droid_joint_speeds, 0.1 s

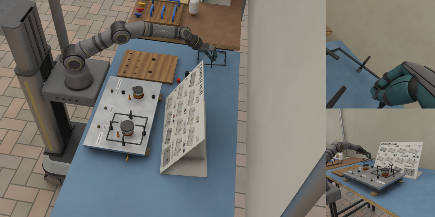R joints -19 54 5 51 -46 29 52, 721 211 45, 31 0 -95, 95 0 31, 0, tips 13 40 104, 20 44 105, 5 42 105. Torso joints 461. Base. Camera 669 -1190 1229, -9 65 -76, 99 17 3

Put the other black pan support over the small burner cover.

[0.01, 0.08, 0.10, -0.24, 0.07, 0.16, -0.16, 0.99, 0.000, 0.000, 0.000, 0.000, 0.000, 0.000, 0.000, 0.000, 0.000, 0.000, 0.000, 0.000, 0.00]
